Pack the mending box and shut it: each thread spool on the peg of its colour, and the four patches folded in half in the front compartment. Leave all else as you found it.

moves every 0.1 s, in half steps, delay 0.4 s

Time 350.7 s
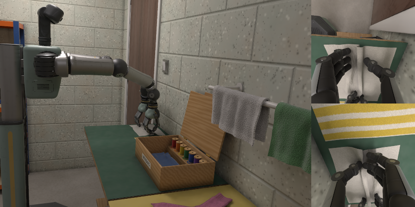C512 R499628656500600500405500467000t500490645i523517646m500506639r477516646e449528606 L485630696499600500595501532031t500510645i523462646m500462647r477463647e415528702

Lt500499500i500507500m500506500r500507500
Li500507500m500506500r500507500
Li500507500m500506500r500507500
Lm500506500
Lm500507500
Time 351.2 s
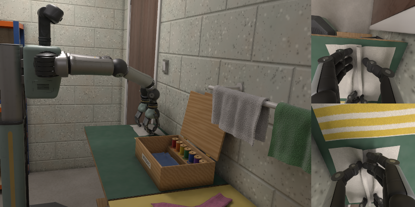C512 R499628656500600500405500467000t500490645i523517646m500506639r477516646e449528606 L485630696499600500595501532023t500507643i523467647m500466647r477467647e415528702

Lm500507500
hold
L500502502m500507500
Lm500507499
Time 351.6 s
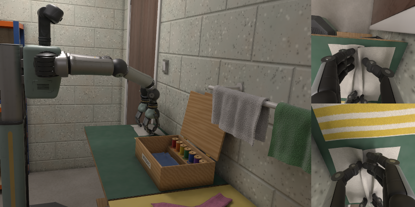C512 R499628656500600500405500467000t500490645i523517646m500506639r477516646e449528606 L485630696499600500595501532018t500506643i523474647m500471647r477472647e415528702

hold
Li500505500m500506500r500506500
Lm500510498
Li500505500r500506500
Li500506500m500509498r500507500
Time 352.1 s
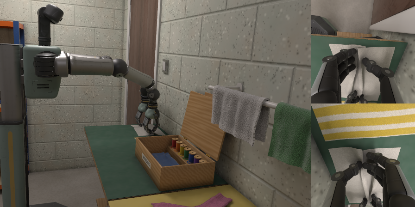C512 R499628656500600500405500467000t500490645i523517646m500506639r477516646e449528606 L485629696499600500595501532016t500506643i523475647m500473648r477474647e415528702

Lm500509497
Lm500509497
Lm500509497r500506499
Lm500509497
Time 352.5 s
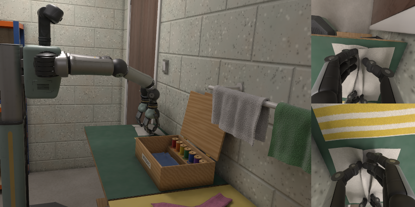C512 R499628656500600500405500467000t500490645i523517646m500506639r477516646e449528606 L485630696499600500595501532009t500506643i523480647m500480646r477477647e415528702

Lm500509496
hold
Lm500509496
hold
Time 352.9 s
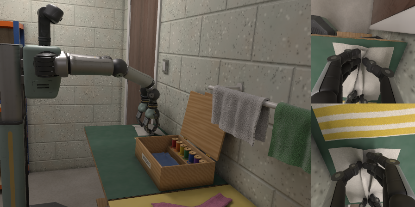C512 R499628656500600500405500467000t500490645i523517646m500506639r477516646e449528606 L485629696499600500595501532000t500507644i523484647m500489644r477478648e415528702

hold
Lm500509496
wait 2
R498496500 L498500500
R496492499 L498496500
R496488499 L498488498500498498500
R494482497 L496482497
R492478497502500502500 L493476495
R492474497 L493472495498500500500
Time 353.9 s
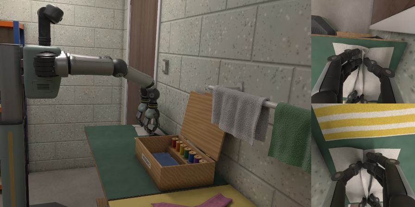C512 R499628656500600500406500467000t500490645i523517646m500506639r477516646e449528606 L485629696500600500595500532000t500509644i523484647m500491643r477481647e415528702

R492472497 L493472495
R492474499500500502500 L492472497500500502500
R492474499499500504500 L493472495500500502500
R492472499 L493474495498500502500
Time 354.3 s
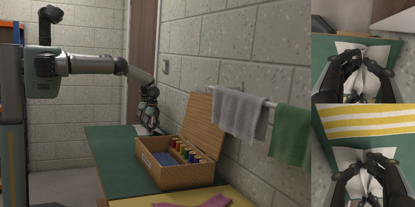C512 R499624656499600501406499467000t500490645i523517646m500506639r477516646e450524604 L485625695500600499594500533000t500509644i523484647m500492643r477483647e414525705

R492476497500500502500 L492476497498500502500m500509496
R492480497 L494480497
R494486497 L494486497500500502500
R494490497 L494490497
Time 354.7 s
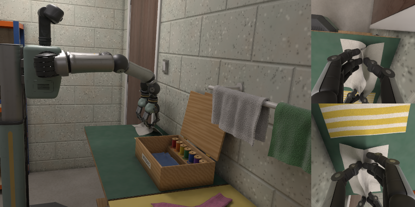C512 R498618657497600501406498467000t500490645i523517646m500506639r477516646e450521604 L484620695499600498594501533000t500509645i523484647m500492643r477483647e414521705

L496494499
R496496497
hold
hold
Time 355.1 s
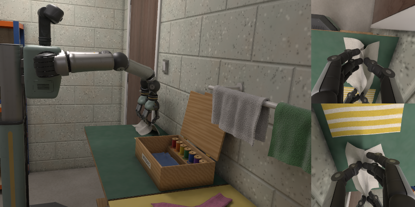C512 R497615656496600500406497467000t500490645i523517646m500506639r477516646e450519603 L484616694498600498594502533000t500510645i523484647m500492643r477483647e414519705

Lm500509496
hold
hold
hold
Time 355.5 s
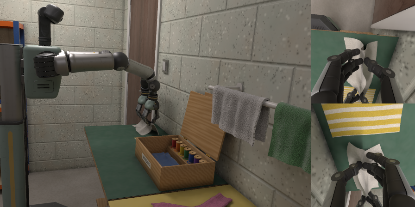C512 R497615656496600500406497467000t500490645i523517646m500506639r477516646e450519603 L484616694498600498594503533000t500511645i523484647m500493642r477483647e414519705

hold
hold
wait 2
R494494497 L494492499
R494486497500500502500 L492484499
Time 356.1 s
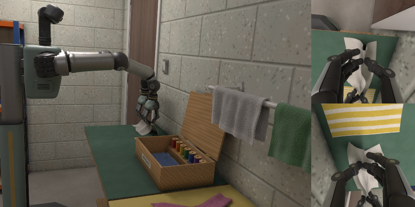C512 R497615656496600500406497467000t500490645i523517646m500506639r477516646e450519603 L484616694498600498594503533000t500511645i523484647m500494642r477483647e414519705

R493476495 L490474498498500502500m500508496
R491470494502500502500 L488468498
R487462492 L487458496497500504500
R485454491501500504500 L483450493497502504500m500508496
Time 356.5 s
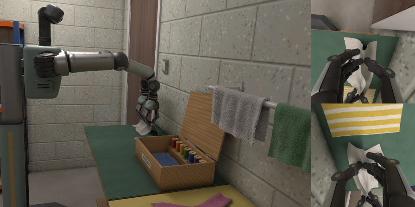C512 R497614656496600500406496467000t500490645i523517646m500506639r477516646e450518603 L484615694498600498594503533000t500511645i523484647m500494642r477483647e413518706

R481450491 L479448492495502503500
R477450490499500504500 L475450494e490466509
R474452487499500504500 L473454493497500504500e489460504
R470454487499500506500e496468485 L469454489497500504500
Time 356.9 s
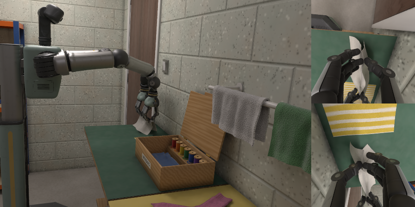C512 R495607655495600501406495467000t500490645i523517646m500506639r477516646e450513600 L482608694496600496594505533000t500511645i523484647m500494642r477483647e412513707

R468458486e494462485 L466458488497500504500
R466460486499500504500e495466483 L464460488497500504500e486470510
R464460486499500504500e495466481 L463462490497500504500e483464507
R462462483499500506500e491464480 L462462487497500504500
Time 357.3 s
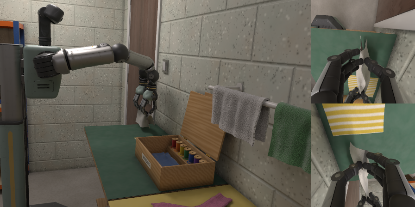C512 R491597654492600501406492467000t500490645i523517646m500506639r477516646e450505595 L477598692494600494595508532000t500511645i523484647m500495642r477483647e409504711

R460464483 L458466487
R458470485499500504500 L458470487499500504500e482476513
R454476484 L456474484e480470509
R452480482e497478469 L452478482e477474514
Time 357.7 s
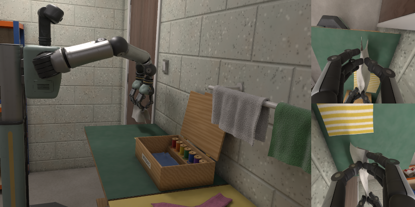C512 R484589651489599501406490467000t500490645i523517646m500506639r477516646e449496589 L470589690492599492594510532000t500511645i523484647m500495642r477483647e404496715

R453482480500500502500e493472472 L450484483e478484523
R452484482e494480475 L450486483498502502500e480490521
R456488484500500502500e498490477 L456488486
R464490488 L464490488500500502500
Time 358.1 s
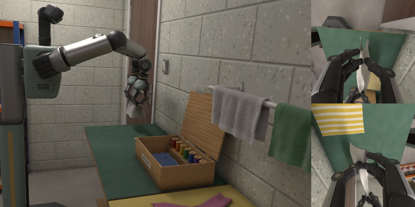C512 R475583648487599501406487467000t500490645i523517646m500506639r477516646e449491581 L461583687490599491594512532000t500511645i523484647m500495642r477483647e398490720

R475492492 L475492490
R483496493500500502500 L483496493500500502500
hold
R494498499 L494498499
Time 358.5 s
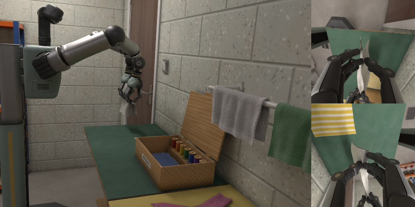C512 R465580644486599501406487467000t500490645i523517646m500505639r477516646e448488575 L451581684489599491594513531000t500511645i523484647m500495642r477483647e394488725

hold
hold
L498498498
R498498498
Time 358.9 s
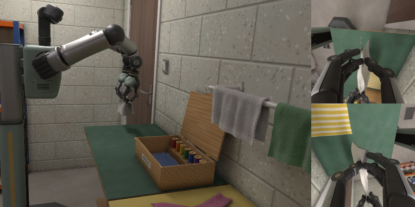C512 R463579643485599501407486467000t500490645i523517646m500505639r477516646e448487574 L449580683488599491594514531000t500511645i523484647m500495642r477483647e393488725

L500498498
R500498498 L500500498
hold
hold
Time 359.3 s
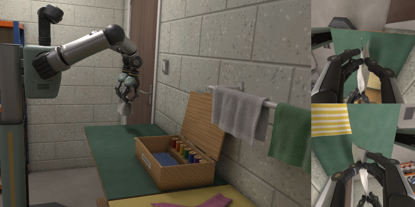C512 R462579643485599500407486467000t500490645i523517646m500505639r477516646e448487574 L449580683488599491594514531000t500511645i523484647m500495642r477483647e393488725

hold
hold
hold
hold
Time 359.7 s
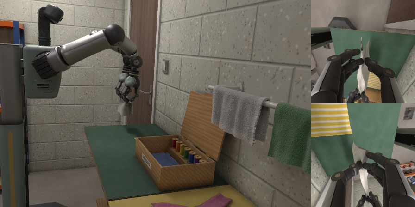C512 R463579643485599500407486467000t500490645i523517646m500505639r477516646e448487574 L449580682488599491594514531000t500511645i523484647m500495642r477483647e393488725

B500496500
B500489500
B500480500
B500472501
B500466501
B500459501
L498498498 B500453501
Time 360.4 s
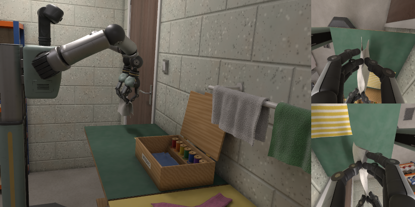C512 R464579640485599500407486467000t500490645i523517646m500505639r477516646e449487570 L450580679488599490594514531000t500511645i523484647m500495642r477483647e395488721

B500447501
B500442501
R499500494 B500438501
B500434501
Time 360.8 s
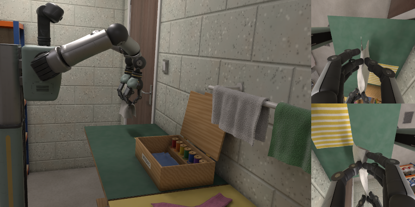C512 R470579624485599500407486467000t500490645i523517646m500505639r477516646e455487554 L456580663488599490594514531000t500511645i523484647m500495642r477483647e400488705

B500433501
B500430501
B500429501
B500427501
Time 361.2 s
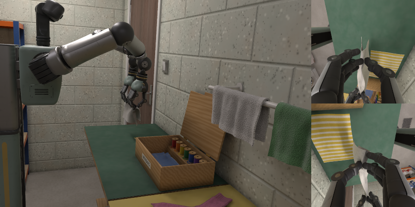C512 R479579599485599500407486467000t500490645i523517646m500505639r477516646e464487530 L465580638488599490594514532000t500511645i523484647m500495642r477483647e409488680

B500429501
B500431501
B500433501
B500435501
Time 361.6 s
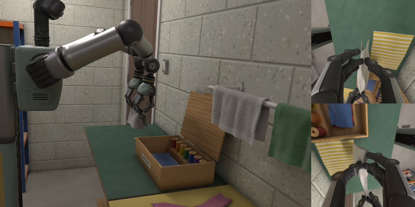C512 R489579570485599500407486466000t500490645i523517646m500505639r477516646e475487501 L475580609488599490594514532000t500511645i523484647m500495642r477483647e419488651

B500438501
B500444501
B500449501
B500454501
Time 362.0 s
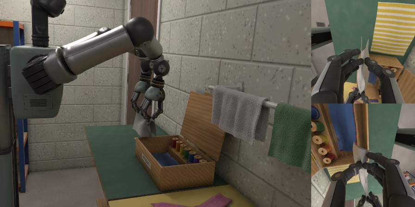C512 R499579543485599500407486466000t500490645i523517646m500505639r477516646e485487473 L485580582488599490594514532000t500511645i523484647m500495642r477483647e429488624

B500461501
B500467501
B500476500
B500482500
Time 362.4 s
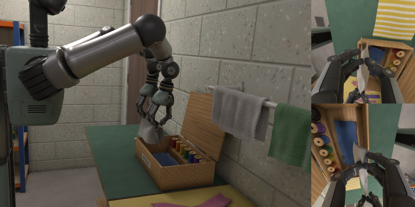C512 R507579521485599500407486466000t500490645i523517646m500505639r477516646e493487453 L493580560488599491593514533000t500511645i523484647m500495642r477483647e437488603

B500490500
hold
hold
hold
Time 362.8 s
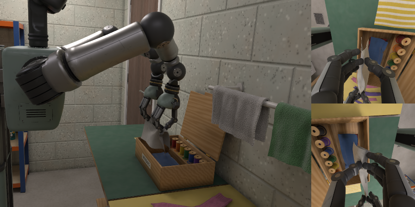C512 R511579511485599500407486466000t500490645i523517646m500505639r477516646e497487442 L497580550488599491593514533000t500511645i523484647m500495642r477483647e440488592

hold
hold
hold
hold
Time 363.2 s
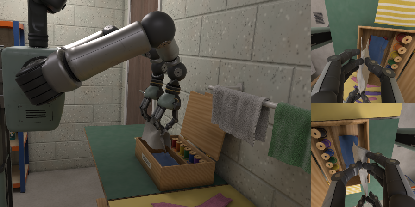C512 R511579511485599500407486466000t500490645i523517646m500505639r477516646e498487441 L497580550488599490593514533000t500511645i523484647m500495642r477483647e441488591

hold
hold
R498502500 L498502500
R500506498500500502500 L502508498500500502500
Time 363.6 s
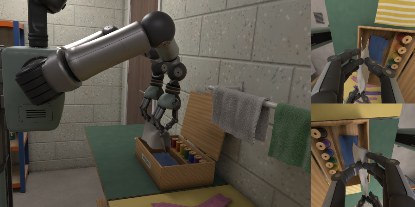C512 R512579510485599500407486466000t500490645i523517646m500505639r477516646e498487441 L497580549488599490593514533000t500511645i523484647m500495642r477483647e441488591

R502512498499500504500 L506514499497502504500
R504518499499500504500 L508520499497502506500
R505524497499502506500 L510526500497500506500
R505528497497502508500 L511530498497500506500
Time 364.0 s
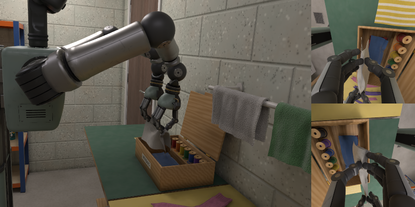C512 R512580510484599500407485466000t500490645i523517646m500505639r477516646e498488441 L497581549488599490593515533000t500511645i523484647m500495642r477483647e442488591

R505532497497500508500 L509532497497502508500
R500532498499500508500 L504534499497502508500
R496534497499500508500 L496532497497502506500
R492532497499500508500 L490532496497500508500
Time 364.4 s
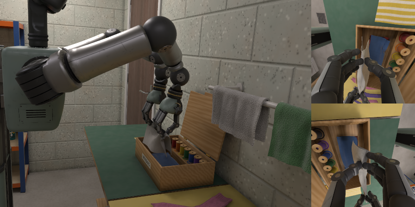C512 R513585510480598499408480467000t500490645i523517646m500505639r477516646e499491444 L500586549483598488593520532000t500511645i523484647m500495642r477483647e445492588

R490532496499500508500 L489532496497500508500
R492530497499500508500 L489534496497500506500
R494534497497500508500 L490536496497500506500
R496532497497500506500 L494534499497500508500
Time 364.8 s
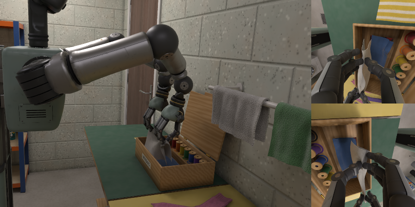C512 R513593510473596497409474467000t500490645i523517646m500505639r477516646e501497446 L500594549477596486592526530000t500511645i523484647m500495642r477483647e449497586

R498530500499500506500 L498530500497502506500
R500524500499500504500 L500524498497502504500
R500518500 L500516498
R498510500 L498510500500500502500
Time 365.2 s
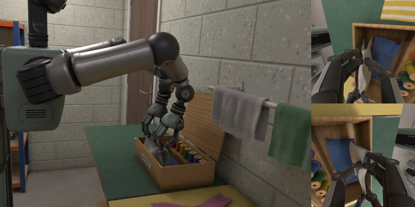C512 R512600509468595496411468467000t500490645i523517646m500505639r477516646e502502449 L498602548472595483590532529000t500511645i523484647m500495642r477483647e452503585

R498504500500500502500
hold
hold
hold
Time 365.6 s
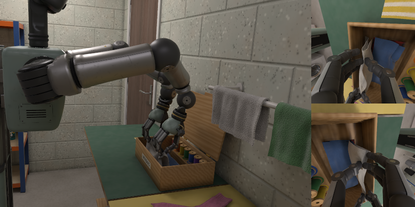C512 R512604509466594495411467468000t500490645i523517646m500505639r477516646e503505451 L499606548470594483590534528000t500511645i523484647m500495642r477483647e454506584

hold
hold
hold
hold
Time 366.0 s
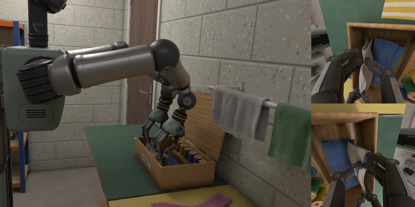C512 R512605509465594495412466468000t500490645i523517646m500505639r477516646e503505451 L499606548470594483590534528000t500511645i523484647m500495642r477483647e454506583

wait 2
R496496497
R496494497
R497490495
R495486495500498498500 L496496497
R491484494 L497494495
R487484492500500502500 L497492495500498500500
R483488491499500504500 L494494497
